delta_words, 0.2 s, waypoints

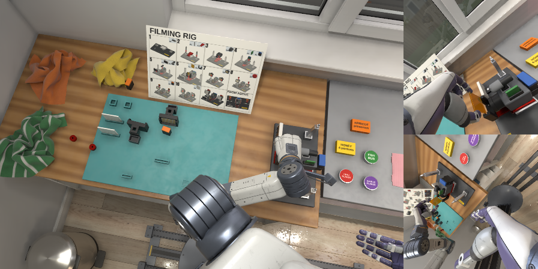R 456 861 -13, -94 -4 33, 4 97 24, 96, tips 15 -12 123, 21 106 124, 4 106 125, -13 107 122, -28 104 102. L 275 966 264, 3 99 14, -18 15 -97, 28, tips 15 -16 124, 15 -74 125, 7 -45 62, -10 -43 56, -22 -41 51. Base. Camera 1139, 0 95 31, 100 0 0

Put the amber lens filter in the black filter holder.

R right 0 L left 1 down 2 near 1 tipaway 0 close 15t501487498i501513498m500500500r500500500l501500500
